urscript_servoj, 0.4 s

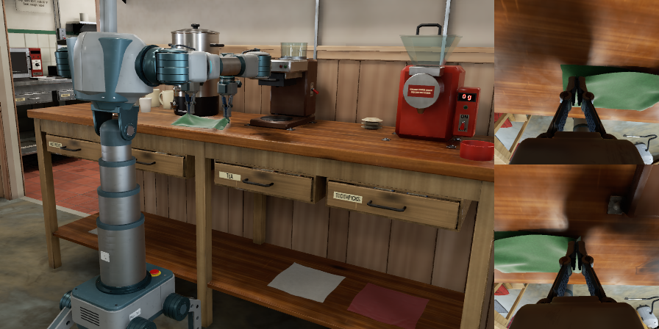R joints 93 23 -89 81 -91 91 -126, 558 -83 952, 0 0 -100, 7 -100 0, 2. L joints 97 27 -95 85 94 -87 62, 548 106 952, 0 0 -100, 7 -100 0, 2. Torso joints 342. Base. Camera -1061 -1145 1226, 83 49 -25, 51 -86 1
servoj([1.6188, 0.3941, -1.5551, 1.4093, -1.5803, 1.5808, -2.1947]) # right
rq_move(250) # right
servoj([1.6913, 0.4661, -1.6642, 1.4883, 1.6362, -1.5118, 1.0884]) # left
rq_move(250) # left
set_torso([0.342])
set_base([0.000, 0.000, 0.0000])

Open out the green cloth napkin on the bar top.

servoj([1.6601, 0.4131, -1.5308, 1.4789, -1.5459, 1.6256, -2.1168]) # right
rq_move(255) # right
servoj([1.7308, 0.4916, -1.6352, 1.5415, 1.6656, -1.5585, 1.0911]) # left
rq_move(254) # left
set_base([0.000, 0.000, 0.0001])
